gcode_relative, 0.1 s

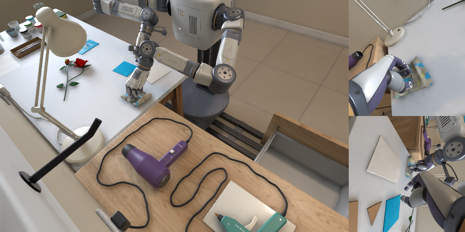R 441 -84 809, 55 -34 -77, 53 85 0, 8, tips 15 31 125, 15 63 126, 7 43 75, -10 40 66, -22 39 60. L 585 47 767, 3 -7 -100, -100 -4 -3, 21, tips 15 -28 124, 23 -64 125, 6 -64 125, -10 -40 66, -21 -40 59. Base. Camera 955 670 1445, -43 -45 -78, -65 76 -8

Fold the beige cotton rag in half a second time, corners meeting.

T1 G91 G1 X0.0 Y0.0 Z0.0 A0.0 B0.0 C0.0 S8.0
T2 G91 G1 X0.0 Y0.0 Z0.0 A0.0 B0.0 C0.0 S13.5
T2 M100 (index) 0.0 0.9 0.0
T2 M100 (middle) 0.0 1.1 0.0
